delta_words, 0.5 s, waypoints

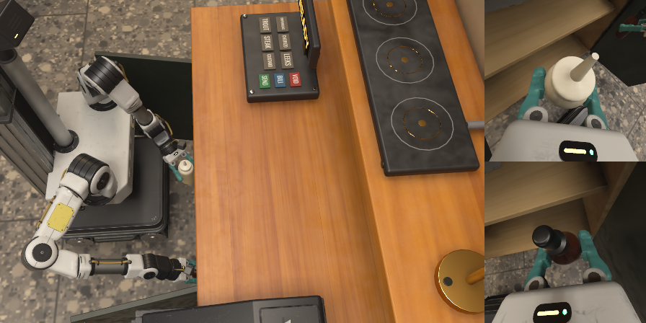R -148 1592 383, 77 64 5, 6 0 -100, 38. L -198 1528 728, 57 57 -59, -72 0 -69, 57. Camera 2013, 0 89 45, 100 0 0

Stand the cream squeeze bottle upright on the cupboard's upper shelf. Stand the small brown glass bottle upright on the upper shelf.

R right 108 up 32 away 31 tipaway 0 close 10 L right 77 down 3 away 98 ccw 19 close 6
